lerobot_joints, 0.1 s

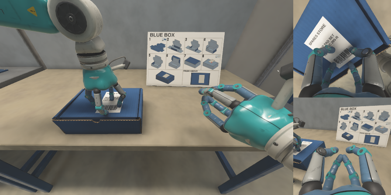R joints 48 49 -105 140 -47 -94 -122, 359 -151 948, 95 26 -17, 6 -70 -71, 14, tips 0 -22 123, 22 0 123, 0 6 122, -3 0 121. L joints 72 41 -80 108 -106 80 -7, 405 122 888, 5 0 -100, 1 -100 0, 49, tips 0 31 124, 32 0 123, 0 -32 124, -31 0 124. Torso joints 481. Base. Head 0 36. Camera 164 0 1090, 81 0 -59, 0 -100 0
{"right_j1.pos": 48.3, "right_j2.pos": 48.9, "right_j3.pos": -104.7, "right_j4.pos": 140.0, "right_j5.pos": -46.8, "right_j6.pos": -94.1, "right_j7.pos": -122.4, "right_grip.pos": 11, "right_thumb_x.pos": 0.0, "right_thumb_y.pos": -21.5, "right_thumb_z.pos": 123.5, "right_index_x.pos": 21.7, "right_index_y.pos": 0.0, "right_index_z.pos": 122.9, "right_middle_x.pos": 0.0, "right_middle_y.pos": 5.5, "right_middle_z.pos": 122.4, "right_ring_x.pos": -3.2, "right_ring_y.pos": 0.0, "right_ring_z.pos": 121.0, "left_j1.pos": 72.3, "left_j2.pos": 40.9, "left_j3.pos": -79.7, "left_j4.pos": 107.9, "left_j5.pos": -105.6, "left_j6.pos": 80.1, "left_j7.pos": -6.8, "left_grip.pos": 39, "left_thumb_x.pos": 0.0, "left_thumb_y.pos": 31.3, "left_thumb_z.pos": 123.8, "left_index_x.pos": 31.5, "left_index_y.pos": 0.0, "left_index_z.pos": 123.3, "left_middle_x.pos": 0.0, "left_middle_y.pos": -31.6, "left_middle_z.pos": 123.6, "left_ring_x.pos": -31.2, "left_ring_y.pos": 0.0, "left_ring_z.pos": 123.7, "t1.pos": 481.3, "forward.pos": 0.0, "left.pos": 0.0, "turn_left.pos": 0.0, "pan.pos": 0.0, "tilt.pos": 36.0}

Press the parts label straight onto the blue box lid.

{"right_j1.pos": 48.3, "right_j2.pos": 49.0, "right_j3.pos": -104.7, "right_j4.pos": 140.0, "right_j5.pos": -46.8, "right_j6.pos": -94.1, "right_j7.pos": -122.5, "right_grip.pos": 0, "right_thumb_x.pos": 0.0, "right_thumb_y.pos": -21.5, "right_thumb_z.pos": 123.5, "right_index_x.pos": 22.2, "right_index_y.pos": 0.0, "right_index_z.pos": 123.3, "right_middle_x.pos": 1.0, "right_middle_y.pos": -23.9, "right_middle_z.pos": 97.6, "right_ring_x.pos": 28.4, "right_ring_y.pos": 0.0, "right_ring_z.pos": 88.2, "left_j1.pos": 73.6, "left_j2.pos": 41.8, "left_j3.pos": -78.6, "left_j4.pos": 109.3, "left_j5.pos": -104.3, "left_j6.pos": 81.2, "left_j7.pos": -6.2, "left_grip.pos": 38, "left_thumb_x.pos": 0.0, "left_thumb_y.pos": 31.0, "left_thumb_z.pos": 123.9, "left_index_x.pos": 31.4, "left_index_y.pos": 0.0, "left_index_z.pos": 123.3, "left_middle_x.pos": 0.0, "left_middle_y.pos": -30.4, "left_middle_z.pos": 123.6, "left_ring_x.pos": -32.4, "left_ring_y.pos": 0.0, "left_ring_z.pos": 124.3, "t1.pos": 481.4, "forward.pos": 0.0, "left.pos": 0.0, "turn_left.pos": 0.0, "pan.pos": 0.0, "tilt.pos": 36.0}
